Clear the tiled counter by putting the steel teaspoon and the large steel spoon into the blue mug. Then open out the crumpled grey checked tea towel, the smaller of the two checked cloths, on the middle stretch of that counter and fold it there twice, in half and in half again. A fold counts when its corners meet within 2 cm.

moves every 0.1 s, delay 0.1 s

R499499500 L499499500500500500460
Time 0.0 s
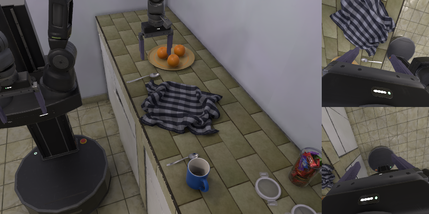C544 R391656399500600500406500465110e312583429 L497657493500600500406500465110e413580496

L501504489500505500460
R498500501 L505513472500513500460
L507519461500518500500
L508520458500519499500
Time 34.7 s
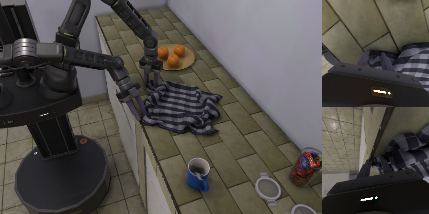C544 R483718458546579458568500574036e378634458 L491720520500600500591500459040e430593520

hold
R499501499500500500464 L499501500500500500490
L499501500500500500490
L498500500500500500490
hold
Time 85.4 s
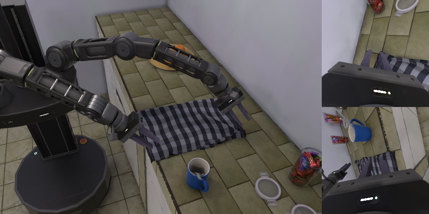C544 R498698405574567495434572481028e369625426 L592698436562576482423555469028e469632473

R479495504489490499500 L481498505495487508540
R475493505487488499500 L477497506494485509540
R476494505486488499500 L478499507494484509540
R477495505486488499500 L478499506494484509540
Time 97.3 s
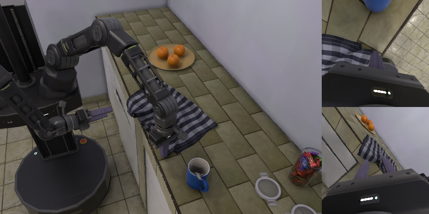C544 R447703453576524560547416474046e357611420 L506715404500600500421500438000e454611461

L514467515499500499500
L529483527497500498500
L538493534496500497500
L539496535496500497500
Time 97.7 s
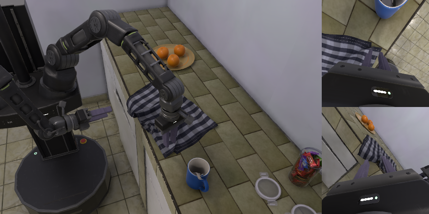C544 R447703453576524560547416474046e357611420 L515704412503600497421500438028e452606466

L538496534497499497500
L538495534497499497500
L539496534497500497500
L539497534496500497500
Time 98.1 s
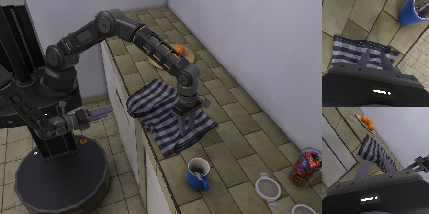C544 R447703453576524560547416474046e357611420 L532702427507599492422500438040e457609473

L538499534496500497500
L537501533497500497500
L534512529
L529521524
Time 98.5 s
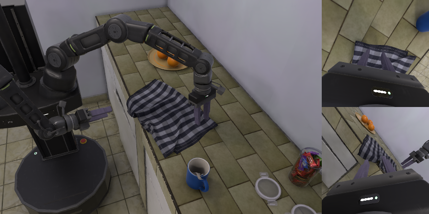C544 R446703453576524560547416474046e357611420 L550703441510599487422500438040e463617478

L518516515500499499500
L507505506
L500499501
L498499500500500499500
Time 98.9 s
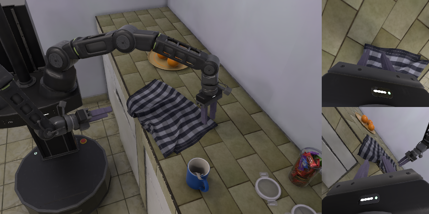C544 R447703453576524560547416474046e357611420 L557709447511599487422500437040e468627478

hold
hold
hold
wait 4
L498513500501500501500
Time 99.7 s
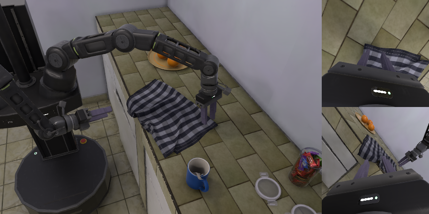C544 R447703453576524560547416474046e357611420 L556709446511598487422500437040e468627478

L498525500503500502500
L499524500
L499515501
L498506502
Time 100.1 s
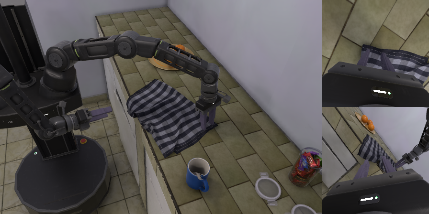C544 R447703453576524560547416474046e357611420 L557718446509599489422500437040e470633476

R498499501 L498501501
hold
L499499500500500500490
L499499500500500500490
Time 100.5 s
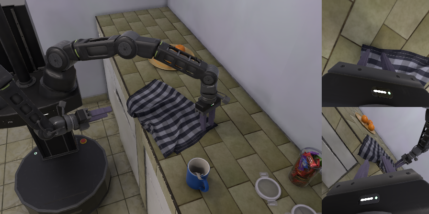C544 R446703453576524560547416474046e357611419 L556719446509599489422500437040e470633476

L498499500500500500490
hold
L498499501500500500490
L499499501500500500490
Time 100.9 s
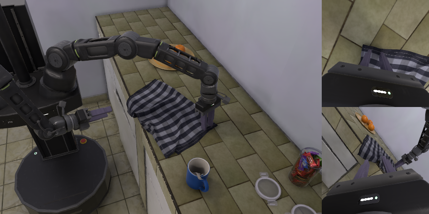C544 R446703453576524560547416474046e357611420 L556719446509599489422500437030e470633476

L499499501500500500490
L499499500500500500490
L499499500500500500490
L498499500500500500490
